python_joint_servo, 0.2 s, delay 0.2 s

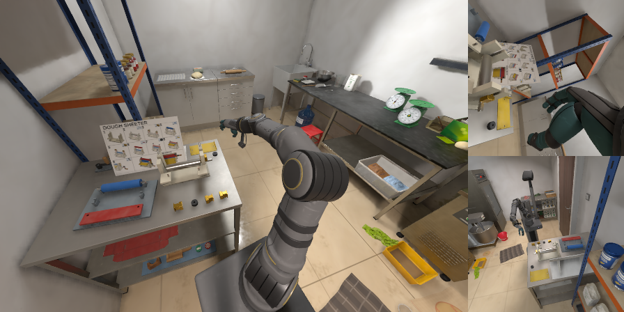R joints 70 19 52 98 54 27 -106, 586 -131 312, 53 -13 -84, 75 53 39, 50, tips 12 8 104, 18 71 106, 4 71 105. Torso joints 582. Base. Head -26 42. Camera 13 120 722, 67 -33 -67, -44 -90 0
arm.servo_j([1.224, 0.336, 0.913, 1.705, 0.944, 0.470, -1.847])
arm.gripper.move(0.050)
arm.move_thumb(0.012, 0.008, 0.104)
arm.move_index(0.018, 0.071, 0.106)
arm.move_middle(0.004, 0.071, 0.105)
torso.move(0.582)
base.move(0.000, 0.000, 0.000)
head.move(-0.456, 0.733)

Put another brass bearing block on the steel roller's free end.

base.move(0.065, 0.090, -0.066)
